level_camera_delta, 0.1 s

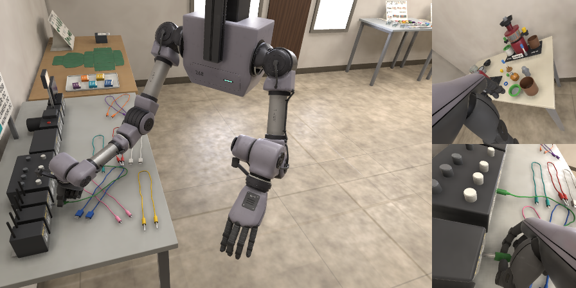R -525 868 791, -22 89 -39, -3 39 92, 2, tips 16 33 108, 22 55 109, 5 45 62, -12 43 56, -28 40 50. L 95 635 508, 0 100 0, 48 0 88, 96, tips 15 12 123, 26 -106 124, 5 -106 125, -16 -106 122, -40 -102 103. Base. Camera 897, 4 57 82, 100 -6 0

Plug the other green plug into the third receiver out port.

R498500499500500500498t502508497i499493496m500500500r500500501l500500501 L500500500t500500500i500500500m500500500l500500500 B500500500
